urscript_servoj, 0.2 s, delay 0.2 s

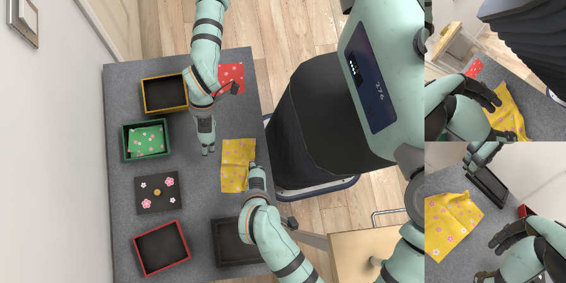R joints 53 41 -56 111 82 -69 13, 420 -19 70, 0 1 -100, 24 97 1, 35, tips 12 16 104, 18 63 106, 3 63 105. L joints 42 59 -47 126 107 -76 -20, 332 121 87, 1 0 -100, 23 97 0, 37, tips 12 -14 104, 18 -64 105, 4 -65 105. Torso joints 212. Base. Camera 440 169 918, -3 -21 -98, -97 23 -2
servoj([0.9279, 0.7175, -0.9735, 1.9412, 1.4237, -1.2083, 0.2286]) # right
rq_move(144) # right
set_thumb([0.012, 0.016, 0.104]) # right
set_index([0.018, 0.063, 0.106]) # right
set_middle([0.003, 0.063, 0.105]) # right
servoj([0.7294, 1.0338, -0.8241, 2.2067, 1.8740, -1.3297, -0.3457]) # left
rq_move(137) # left
set_thumb([0.012, -0.014, 0.104]) # left
set_index([0.018, -0.064, 0.105]) # left
set_middle([0.004, -0.065, 0.105]) # left
set_torso([0.212])
set_base([0.000, 0.000, 0.0000])

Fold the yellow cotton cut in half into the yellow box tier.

servoj([0.9585, 0.6158, -1.0208, 1.9480, 1.3254, -1.2568, 0.3839]) # right
rq_move(142) # right
set_thumb([0.013, 0.015, 0.104]) # right
set_middle([0.003, 0.064, 0.105]) # right
servoj([0.7063, 0.9607, -0.8596, 2.2107, 1.7832, -1.3400, -0.3079]) # left
rq_move(141) # left
set_thumb([0.013, -0.015, 0.105]) # left
set_middle([0.004, -0.064, 0.105]) # left
set_torso([0.211])
set_base([0.000, 0.000, -0.0002])
